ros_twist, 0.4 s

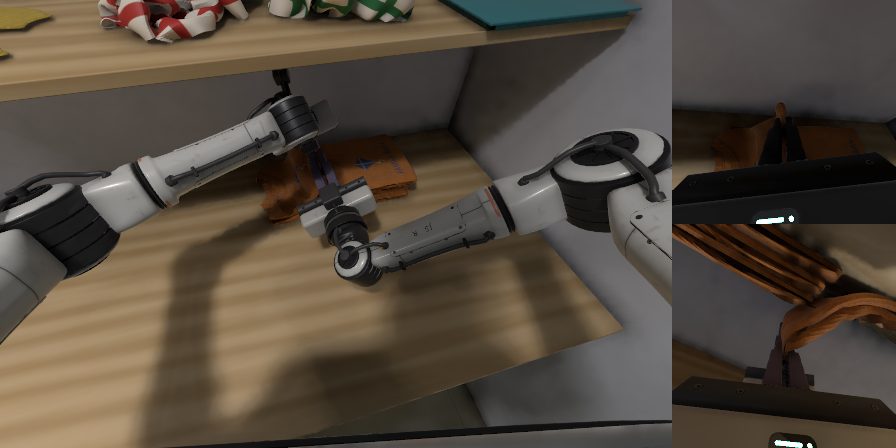R 618 9 915, 97 23 0, -22 92 -33, 6. L 727 32 902, 79 -3 -61, 23 -92 33, 7. Base. Head -3 52. Camera 145 -4 1294, 62 -3 -78, -5 -100 0

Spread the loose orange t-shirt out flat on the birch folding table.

right_twist: {linear: {x: -0.008, y: 0.036, z: 0.025}, angular: {x: -0.41, y: -0.09, z: 0.00}}
right_gripper: {position: 0.006}
left_twist: {linear: {x: -0.008, y: 0.032, z: 0.027}, angular: {x: -0.41, y: -0.09, z: 0.00}}
left_gripper: {position: 0.006}
cmd_vel: {linear: {x: 0.000, y: 0.000}, angular: {z: 0.000}}
head: {pan: 0.00, tilt: 0.00}
